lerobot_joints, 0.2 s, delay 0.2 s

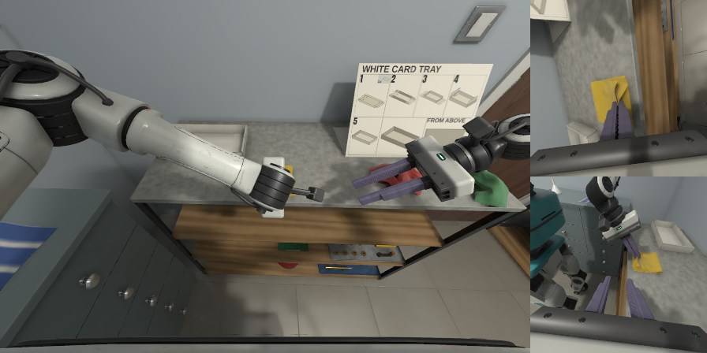R joints 109 78 -120 105 -36 62 -83, 406 -228 1009, 2 79 -61, 100 -3 -1, 36. L joints 99 7 -114 110 -129 73 23, 486 -28 923, 62 -7 -79, -79 2 -62, 2. Torso joints 387. Base. Head 0 49. Camera 148 0 1354, 66 0 -75, 0 -100 0
{"right_j1.pos": 109.3, "right_j2.pos": 78.3, "right_j3.pos": -120.2, "right_j4.pos": 105.1, "right_j5.pos": -35.9, "right_j6.pos": 61.6, "right_j7.pos": -82.5, "right_grip.pos": 28, "left_j1.pos": 98.9, "left_j2.pos": 7.1, "left_j3.pos": -114.4, "left_j4.pos": 109.8, "left_j5.pos": -129.3, "left_j6.pos": 73.3, "left_j7.pos": 23.0, "left_grip.pos": 2, "t1.pos": 387.4, "forward.pos": 0.0, "left.pos": 0.0, "turn_left.pos": 0.0, "pan.pos": 0.0, "tilt.pos": 48.6}

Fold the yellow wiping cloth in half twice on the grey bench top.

{"right_j1.pos": 109.3, "right_j2.pos": 78.3, "right_j3.pos": -120.2, "right_j4.pos": 105.1, "right_j5.pos": -35.9, "right_j6.pos": 61.6, "right_j7.pos": -82.5, "right_grip.pos": 28, "left_j1.pos": 99.1, "left_j2.pos": 7.1, "left_j3.pos": -114.2, "left_j4.pos": 110.2, "left_j5.pos": -129.0, "left_j6.pos": 73.6, "left_j7.pos": 23.1, "left_grip.pos": 13, "t1.pos": 387.4, "forward.pos": 0.0, "left.pos": 0.0, "turn_left.pos": 0.0, "pan.pos": 0.2, "tilt.pos": 48.5}
